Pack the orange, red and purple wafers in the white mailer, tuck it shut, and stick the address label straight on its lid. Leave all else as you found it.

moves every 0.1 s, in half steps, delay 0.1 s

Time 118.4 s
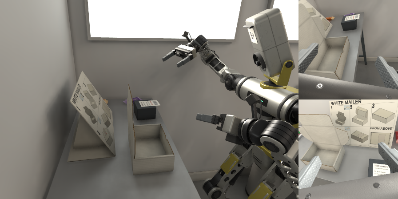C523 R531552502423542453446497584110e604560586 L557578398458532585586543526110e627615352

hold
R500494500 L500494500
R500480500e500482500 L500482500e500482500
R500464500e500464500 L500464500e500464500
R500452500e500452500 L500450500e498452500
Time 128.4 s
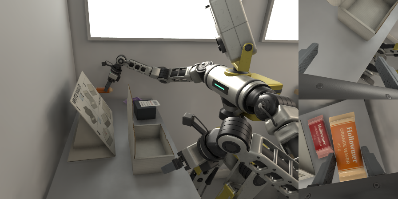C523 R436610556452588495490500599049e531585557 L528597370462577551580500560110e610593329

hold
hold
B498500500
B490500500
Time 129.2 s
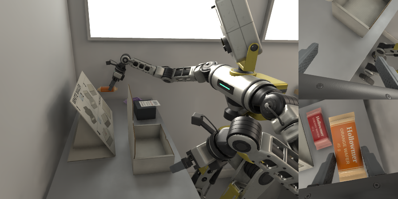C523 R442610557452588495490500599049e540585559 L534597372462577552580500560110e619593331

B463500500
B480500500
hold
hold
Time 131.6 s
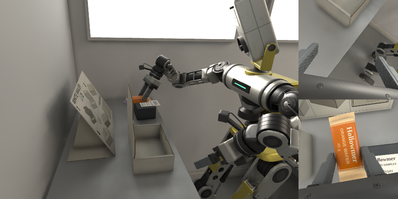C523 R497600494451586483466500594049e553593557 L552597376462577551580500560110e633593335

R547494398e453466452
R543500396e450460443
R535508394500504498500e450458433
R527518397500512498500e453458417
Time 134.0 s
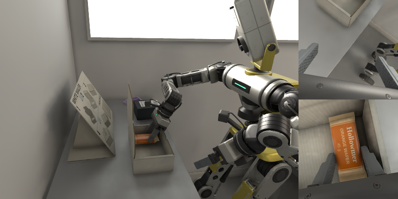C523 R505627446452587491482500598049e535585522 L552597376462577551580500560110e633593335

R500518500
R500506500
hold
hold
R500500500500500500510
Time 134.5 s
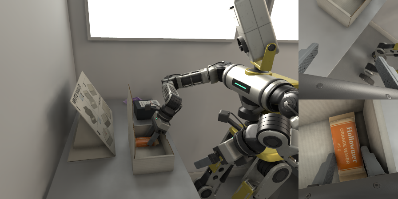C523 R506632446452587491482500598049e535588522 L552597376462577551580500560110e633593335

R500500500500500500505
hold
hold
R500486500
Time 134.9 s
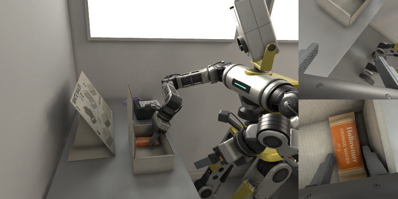C523 R506632446452587491482500598054e535588522 L552597376462577551580500560110e633593335

R500460500
R500430500
R500410500
R494404509500500502500
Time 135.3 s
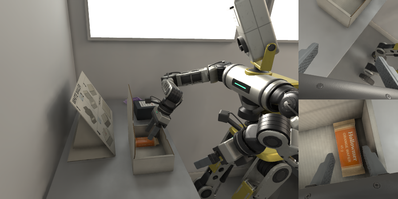C523 R506621446452587491482500598054e534584522 L552597376462577551580500559110e633593335

R483408528499500506500
R467434553498500510500
R453472579496498513500
R446498595496498513500
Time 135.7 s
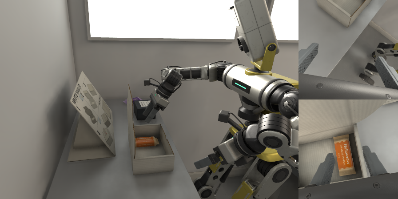C523 R501605453447585490482500598054e533576527 L552597376462577552580500559110e633593335

R445504600498498510500
R447500601
R449500601e540486579
R449498603501500496500
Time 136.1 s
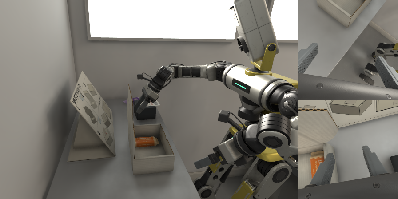C523 R490605475443581489480500598054e540576547 L552597376462577552580500559110e633593335

R449496603501498494500
R451496601501498492500
R451498601503500492500
R451496601503500494500
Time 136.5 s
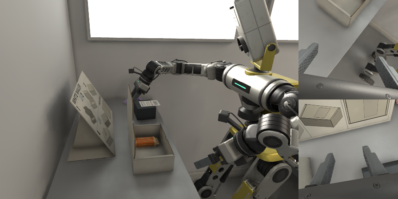C523 R479605497447584489479500598054e549573560 L552597376462577552580500559110e633593335

R451498601501500494500
R451496601501500494500
R451496601501500492500
R451496599503500492500
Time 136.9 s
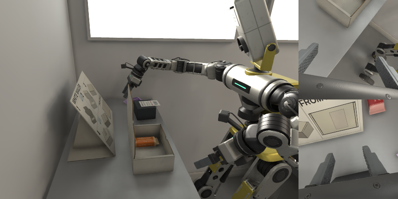C523 R469604519451586489479500598054e554572565 L552597376462577552580500560110e633593335

R454496598503500494500
R460498585501498494500
R469498564
R479498539502500498500
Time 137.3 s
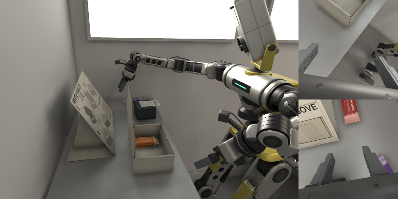C523 R460604538456589489478501598054e553570564 L552597376462577551580500560110e633593335

R491498517
hold
hold
B505500500
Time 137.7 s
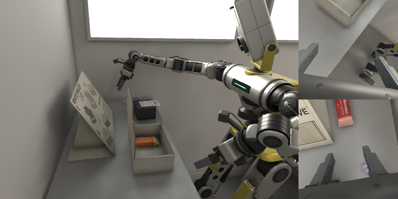C523 R458603541456589490478500598054e551570563 L552597376462577551580500560110e633593335

B517500500
B533500500
B544500500
R496504499 B545500500
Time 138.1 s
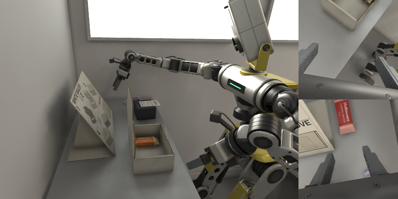C523 R452603540455589490479500598054e545570562 L546597375461577551580501560110e627593333

B535500500
B519500500
hold
hold
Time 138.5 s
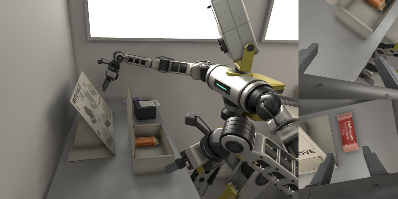C523 R437604537456589491479500598054e530570558 L530597371462577552580500559110e612593330

hold
hold
hold
hold
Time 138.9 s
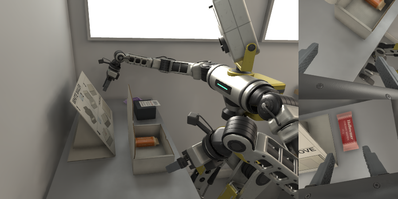C523 R438603537456589491479500598054e531570558 L531597371462577551580500559110e613593330

R494522499500498500512
R486548498500494500500
R480568497500492500500
R476574498500494500500
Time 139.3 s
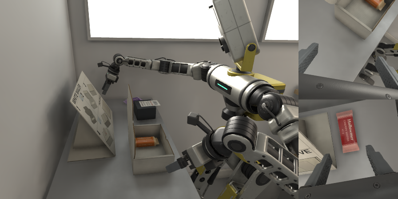C523 R436610537456589489476500597066e530571557 L531597371462577551580500560110e613593330

R478574496500496500500
R481568495
R485558495
R487548496
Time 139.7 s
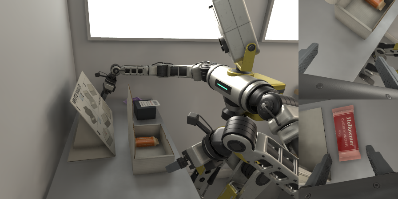C523 R431625536457589488474500596066e527577553 L531597371462577551580500560110e613593330

R488540498
R490532496
R494520497
hold
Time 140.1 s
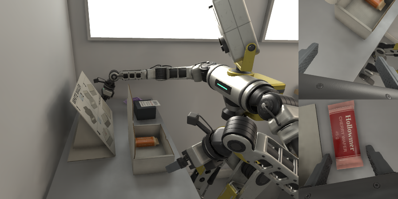C523 R429633535457589488474500596066e525580549 L531597371462577551580500560110e613593330

hold
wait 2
R500500500500500500475
hold
hold
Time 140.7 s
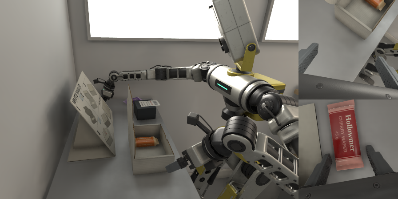C523 R429633535456589488474500596065e524580548 L531597371462577551580500560110e613593330

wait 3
R500496500
R506480503
R512460504
R521442507
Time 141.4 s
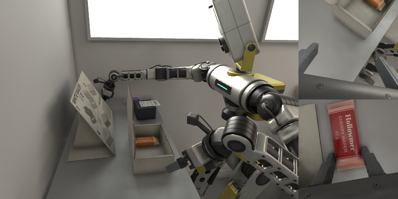C523 R429632535457589488474500596049e525580549 L531597371462577551580500560110e613593330

R529432509
R533428509
R533434507
R527446506
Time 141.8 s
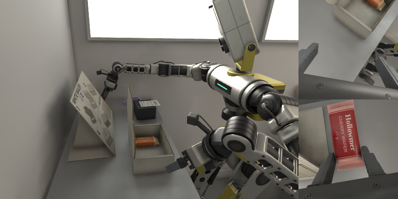C523 R435618537456589488474500597050e530575557 L531597371462577552580500559110e613593330

R519460505
R510478504
hold
hold
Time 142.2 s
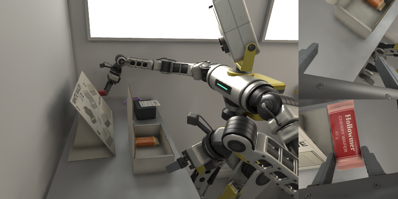C523 R439609538456589488474500596050e533572560 L531597371462577552580500559110e613593330

hold
B498500500
B490500500
B475500500
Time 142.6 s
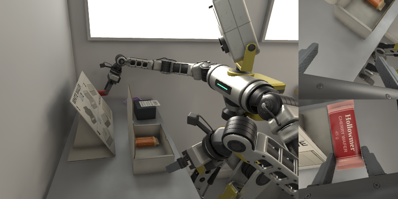C523 R439610538457589488474500596050e533572560 L532597371462577552580500560110e613593330

B461500500
B454500500
R502498500500500502500 B458500500
B470500500
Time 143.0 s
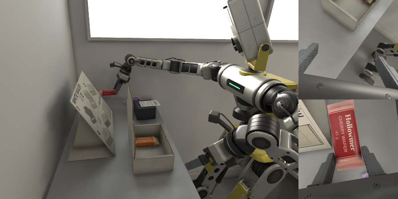C523 R453609541456589488474500596050e546572563 L545597374462577552580500559110e626593333

hold
hold
hold
hold
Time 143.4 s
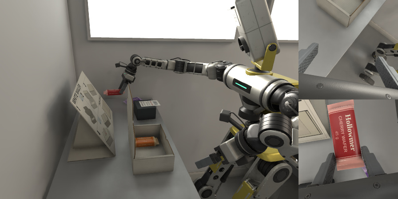C523 R460610543456589488474500596050e554572565 L553597376462577551580500560110e634593335

hold
hold
hold
hold
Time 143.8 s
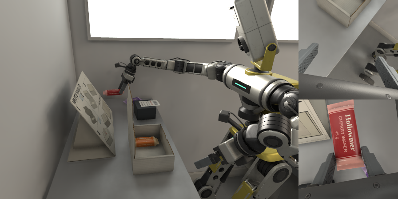C523 R460610543456589488474500596050e554572565 L552597376462577552580500560110e634593335

R505498497
R520498477500494502500
R538496455497488504500
R555492434497484508500
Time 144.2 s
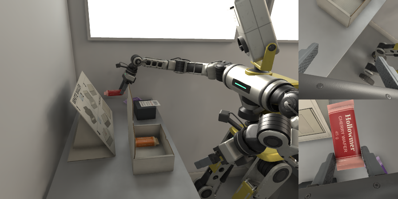C523 R462609541456589487472500596050e555572566 L552597376462577551580500560110e634593335

R568490420495480507500
R573490413495478507500
R573490413495478507500
R575492411497476508500
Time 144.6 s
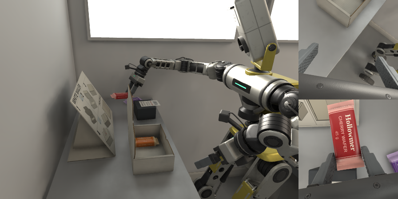C523 R477607523453585478458500591049e562572572 L553597376462577552580500559110e634593335

R575492411497476506500
R577494411497476504500
R577496411498476502500
R577498413500476498500
